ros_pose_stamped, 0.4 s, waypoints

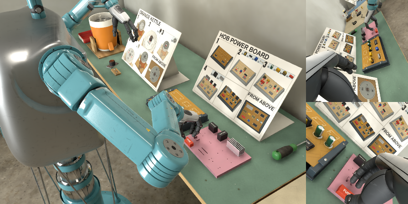R 411 -226 58, 0 0 -100, 100 -1 0, 23, tips 15 28 124, 24 66 125, 6 66 125. L 413 284 263, 0 0 -100, -42 91 0, 96, tips 15 12 123, 21 -106 124, 4 -106 125. Base. Camera -37 -891 808, 35 72 -60, 87 -48 -8
right_pose: {position: {x: 0.4106, y: -0.2265, z: 0.0575}, orientation: {x: 0.712, y: 0.702, z: 0.001, w: 0.002}}
right_gripper: {position: 0.0230}
right_thumb: {thumb_x: 0.0146, thumb_y: 0.0277, thumb_z: 0.1244}
right_index: {index_x: 0.0237, index_y: 0.0656, index_z: 0.1249}
right_middle: {middle_x: 0.0062, middle_y: 0.0660, middle_z: 0.1250}
left_pose: {position: {x: 0.4128, y: 0.2845, z: 0.2627}, orientation: {x: -0.214, y: 0.977, z: 0.000, w: 0.002}}
left_gripper: {position: 0.0960}
left_thumb: {thumb_x: 0.0152, thumb_y: 0.0120, thumb_z: 0.1231}
left_index: {index_x: 0.0212, index_y: -0.1057, index_z: 0.1242}
left_middle: {middle_x: 0.0041, middle_y: -0.1062, middle_z: 0.1253}
base: {forward: 0.0000, left: 0.0000, turn_left: 0.000}

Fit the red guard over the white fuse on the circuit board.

right_pose: {position: {x: 0.4118, y: -0.2273, z: 0.0318}, orientation: {x: 0.712, y: 0.702, z: 0.000, w: -0.002}}
right_gripper: {position: 0.0226}
right_thumb: {thumb_x: 0.0147, thumb_y: 0.0277, thumb_z: 0.1244}
right_index: {index_x: 0.0236, index_y: 0.0656, index_z: 0.1249}
right_middle: {middle_x: 0.0062, middle_y: 0.0660, middle_z: 0.1249}
base: {forward: -0.0001, left: -0.0001, turn_left: 0.000}
